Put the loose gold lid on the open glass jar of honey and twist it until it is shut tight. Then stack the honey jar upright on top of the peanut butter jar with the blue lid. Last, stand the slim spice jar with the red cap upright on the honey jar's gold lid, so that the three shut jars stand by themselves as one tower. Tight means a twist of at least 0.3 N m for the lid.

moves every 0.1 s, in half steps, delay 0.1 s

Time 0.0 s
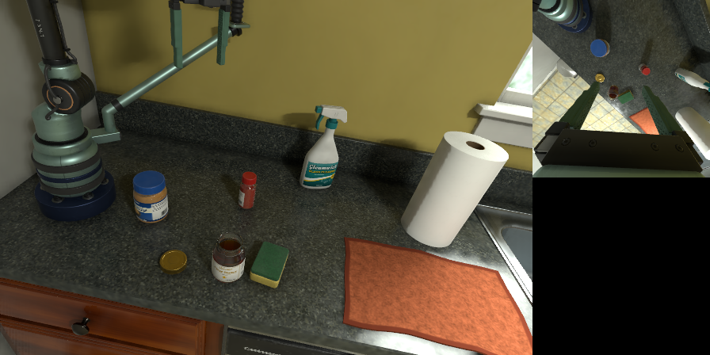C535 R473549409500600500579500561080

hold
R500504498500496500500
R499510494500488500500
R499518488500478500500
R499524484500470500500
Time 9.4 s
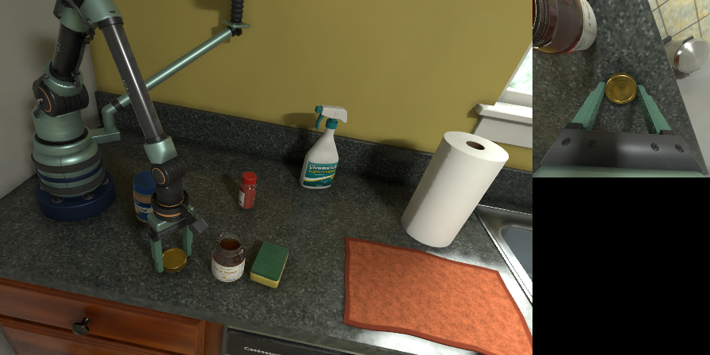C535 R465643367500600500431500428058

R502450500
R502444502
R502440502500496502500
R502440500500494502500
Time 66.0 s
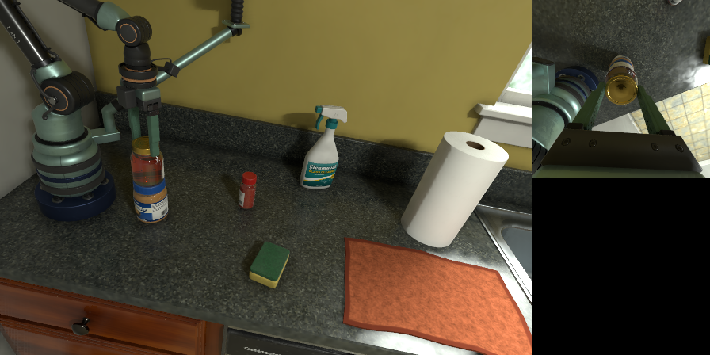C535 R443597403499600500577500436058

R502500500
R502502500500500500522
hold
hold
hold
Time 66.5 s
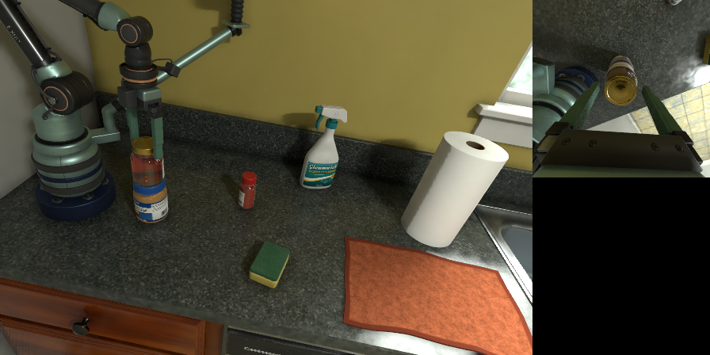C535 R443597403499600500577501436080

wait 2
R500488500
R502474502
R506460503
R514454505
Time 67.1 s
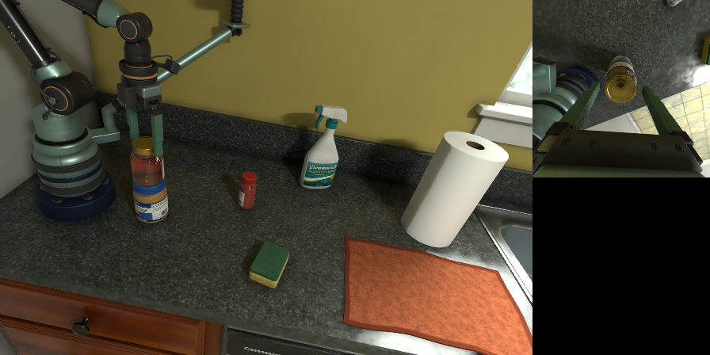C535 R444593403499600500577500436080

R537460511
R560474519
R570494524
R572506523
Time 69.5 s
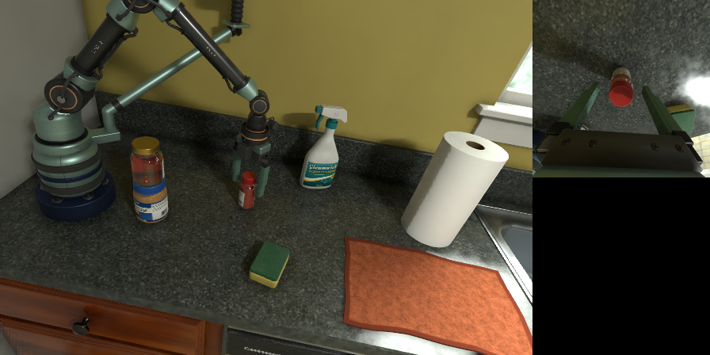C535 R502633421499600500577501436080

R502516500
R500504500
hold
hold
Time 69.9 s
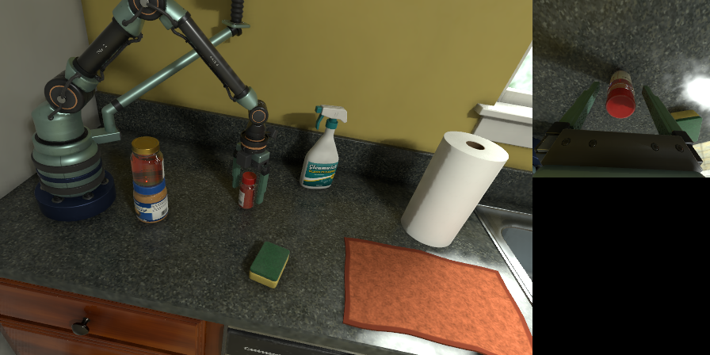C535 R502636421499600500577500436080

R502500502500500500495
R502500504
R500500504500500500495
R500500502500500500495
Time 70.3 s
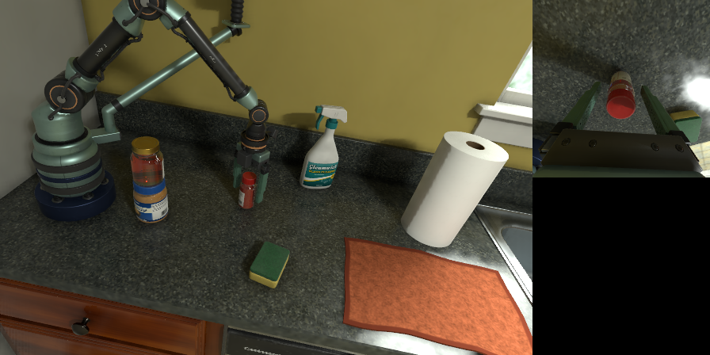C535 R503636421499600500577500436075

hold
R500500500500500500495
hold
R500500500500500500495
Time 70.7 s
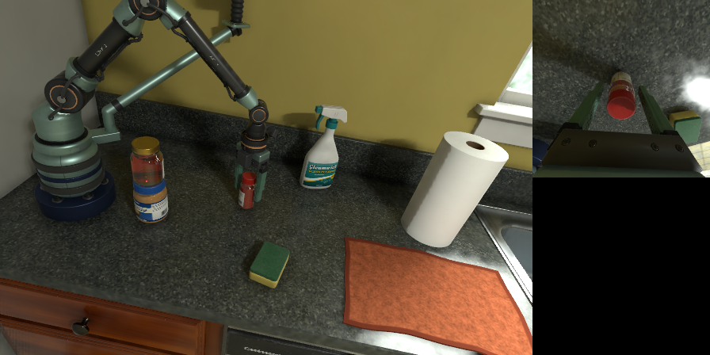C535 R503636421499600500577500436065

R500500500
R500500500500500500495
hold
R500500500500500500495
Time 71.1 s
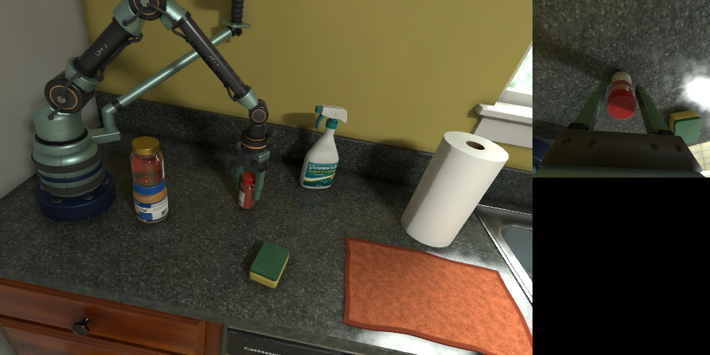C535 R503636421499600500577500436055

hold
R500500500500500500495
hold
R500500500500500500495
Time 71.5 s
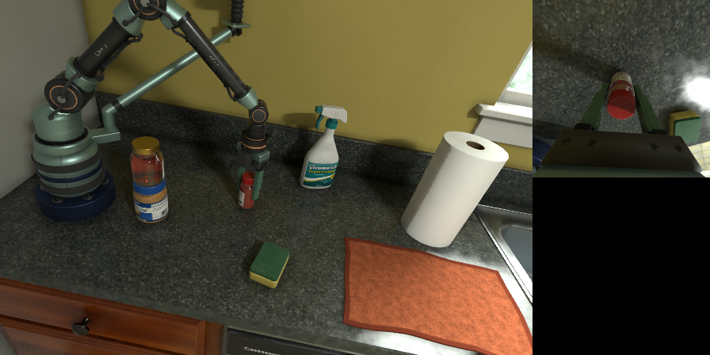C535 R503636421499600500577500436045

hold
R500500500500500500495
hold
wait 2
R500490500
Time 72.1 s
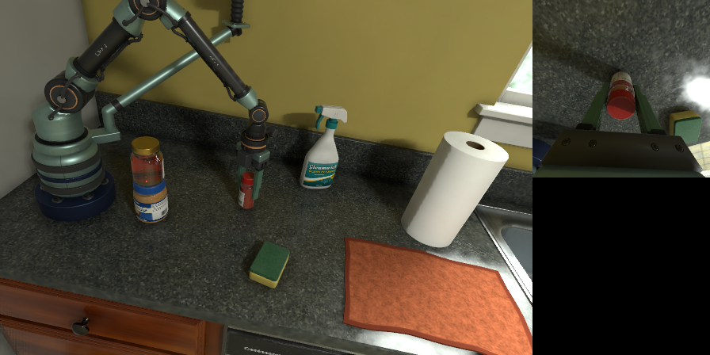C535 R503636421499600500577500436042

R498476500
R498460500
R498446500
R498434498
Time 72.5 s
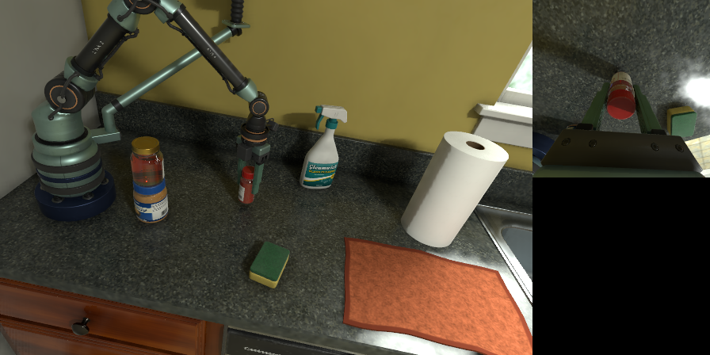C535 R502628421499600500577500436042

R495428494
R491422495
R488424497
R488422497
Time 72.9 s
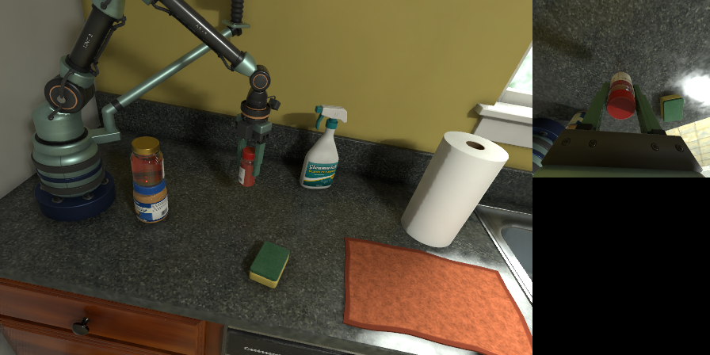C535 R501612421500600500577500436042

R486424495
R479426492
R473430490
R469432489
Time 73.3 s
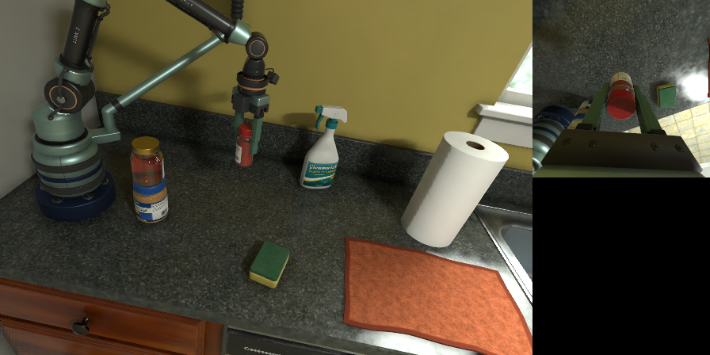C535 R496596419500600500577500436042

R463434489
R457442488
R451446486
R444454483
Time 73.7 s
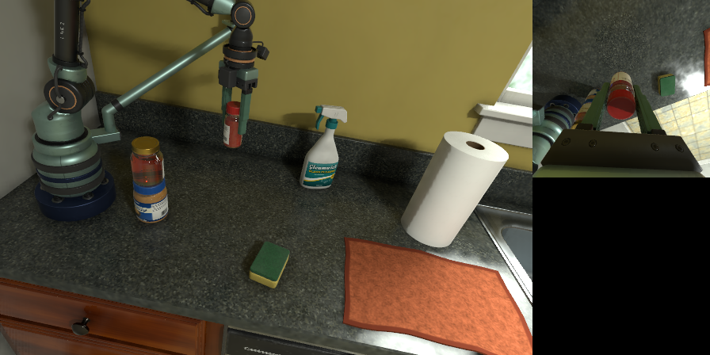C535 R487583417500600500577500436042

R440460479
R436468478
R434476476
R430484476
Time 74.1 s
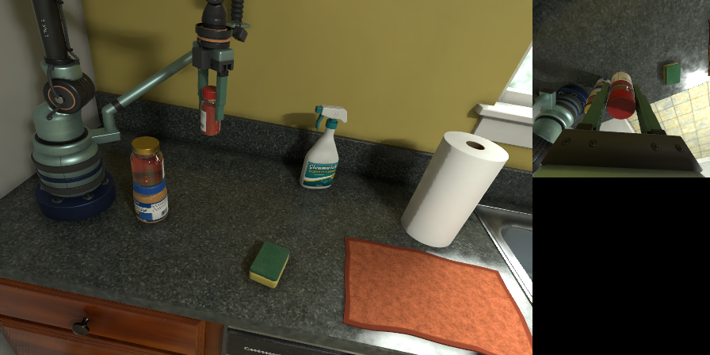C535 R473576412500600500577500436042

R428490479
R428494477
R430496476
R428500477
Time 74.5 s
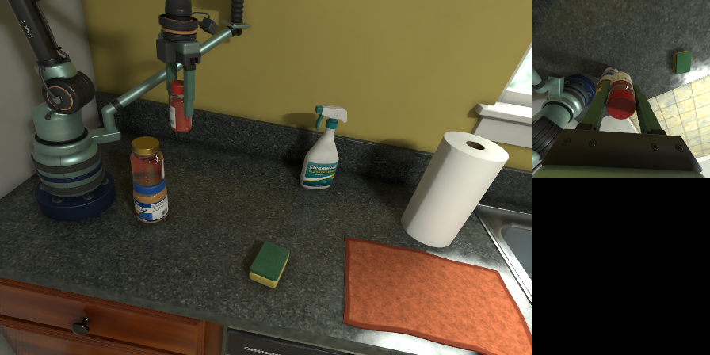C535 R458574407500600500577500436042

R432506478
R442518481
R454526484
R471528491
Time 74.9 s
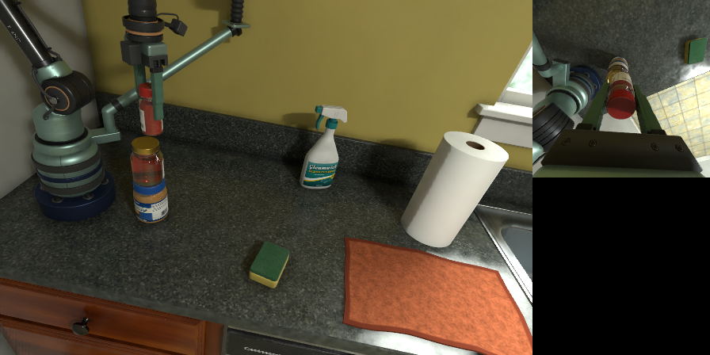C535 R445578403500600500577500436042

R488524497
R496514500
hold
hold
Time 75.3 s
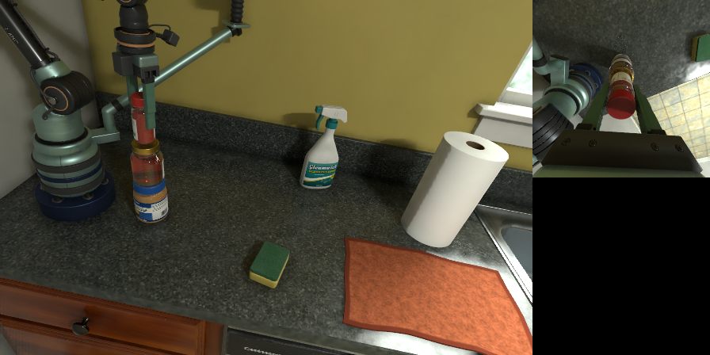C535 R443581403499600500577500436042

hold
R502502500
R502506500
R500508500
R500506498
R500504498
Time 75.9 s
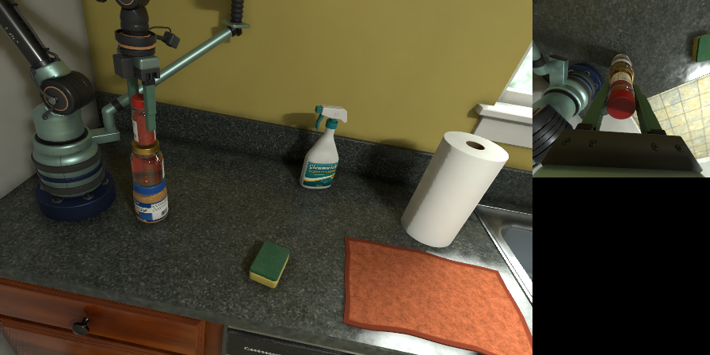C535 R443582403499600500577501436042

R500504500
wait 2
R500502500500500500490
R502502500500500500538
hold
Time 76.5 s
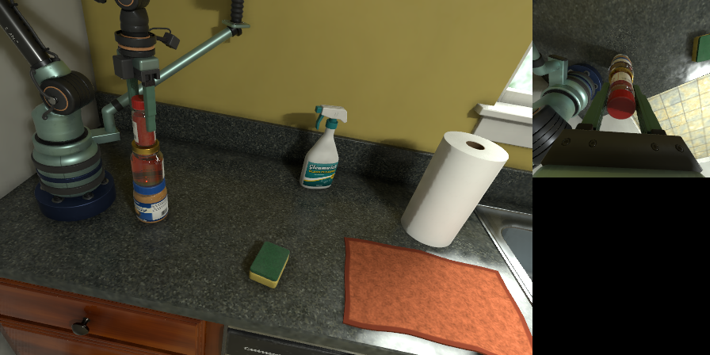C535 R443582402499600500577501436042

hold
R500500500
hold
hold
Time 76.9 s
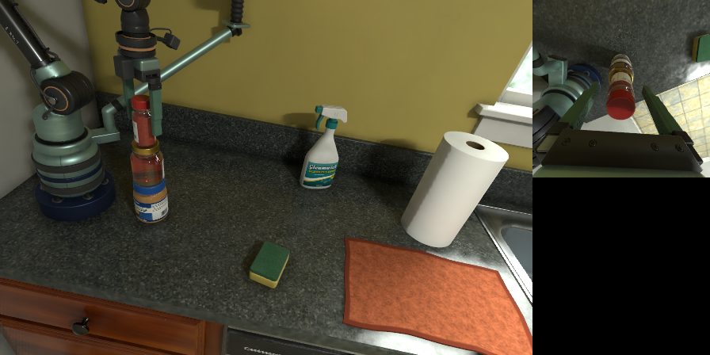C535 R444582402499600500577500436080

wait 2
R500490500
R500478500
R500460500
R498448502
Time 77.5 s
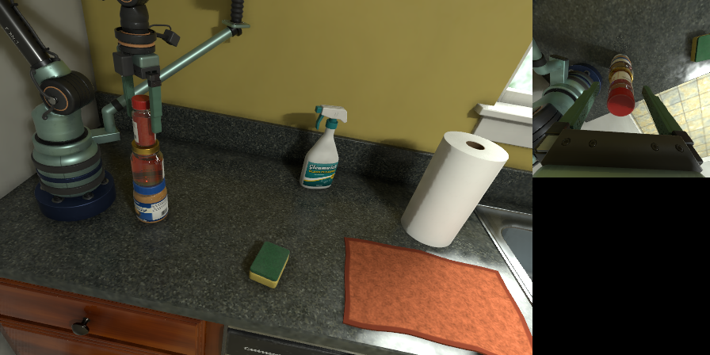C535 R444579402499600500577500436080

R498438500
R500432498
R504428498
R508428499
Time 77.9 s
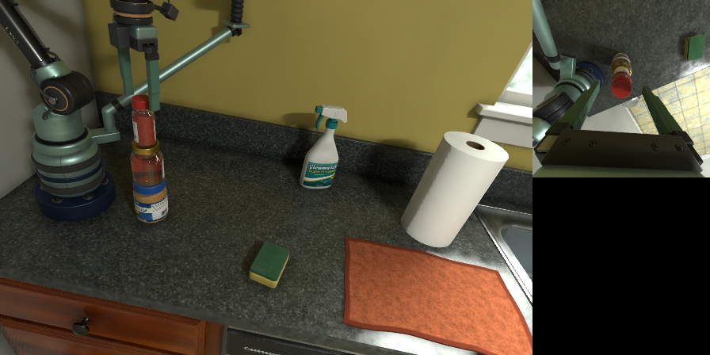C535 R443565402500600500577500436080

R520434498
R536440497
R552456493
R564472492
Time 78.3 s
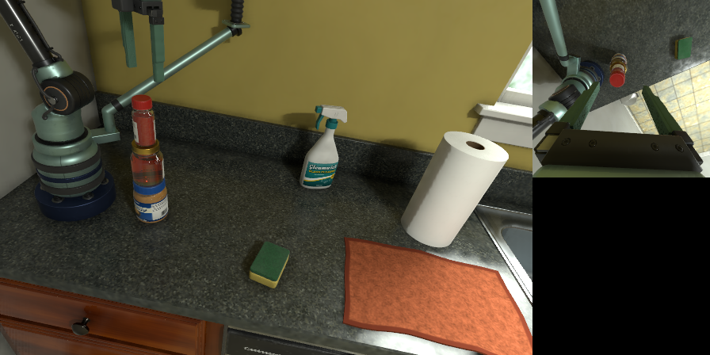C535 R449551402499600500577500436080

R566488492
R558496493
R544500494
R530500497
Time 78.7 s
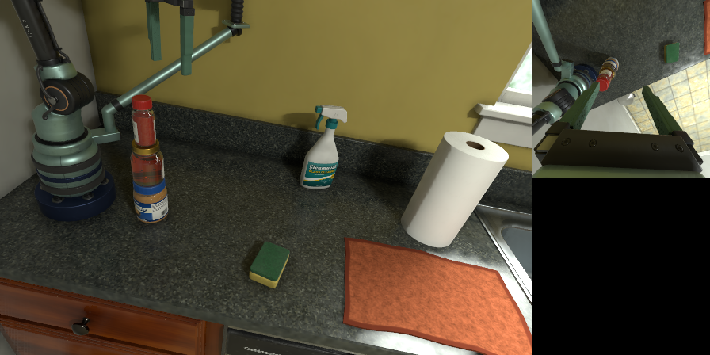C535 R462549400499600500577501436080

R516500499
hold
hold
R500500500
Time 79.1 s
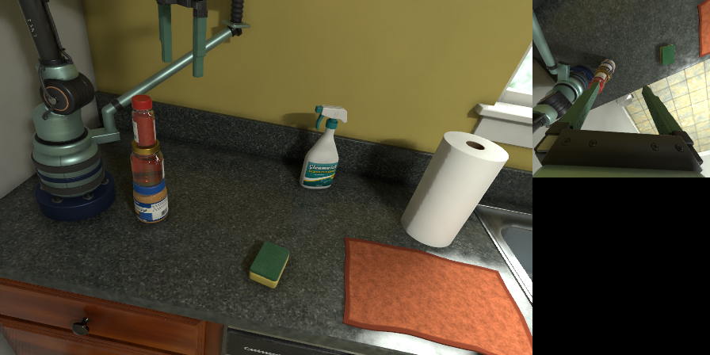C535 R465549400499600500577501436080

hold
hold
hold
hold
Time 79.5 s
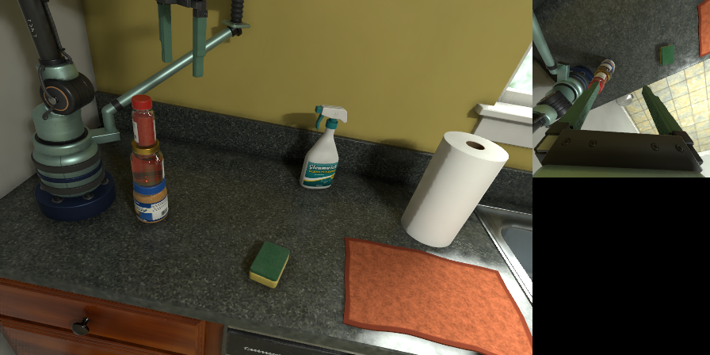C535 R465549400499600500577500436080

hold
hold
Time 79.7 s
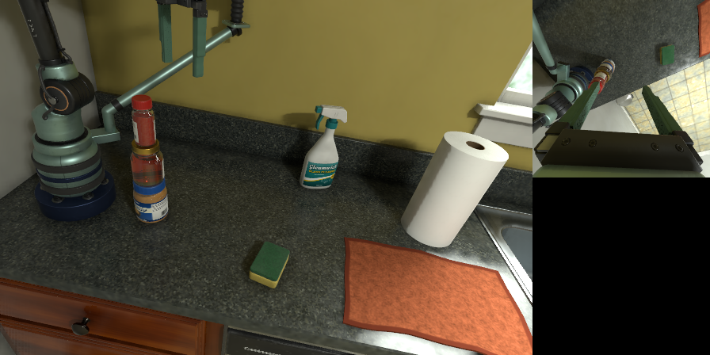C535 R465549400499600500577500436080

hold
hold
hold
hold
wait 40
done
